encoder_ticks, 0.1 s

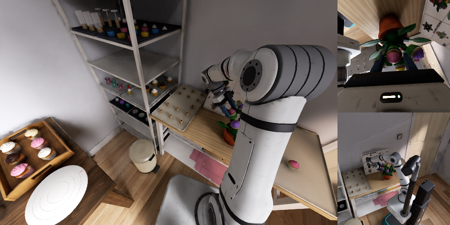R joints -18 22 102 -35 88 151, 497 7 205, -24 -69 -69, 88 -46 16, 54. Torso joints 391. Base. Camera -2 177 641, 64 23 -74, 34 -94 0
1842,2304,3207,1645,3054,3768,54,391,0,0,2048

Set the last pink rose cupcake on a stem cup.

1842,2304,3207,1645,3054,3768,54,391,0,0,2048
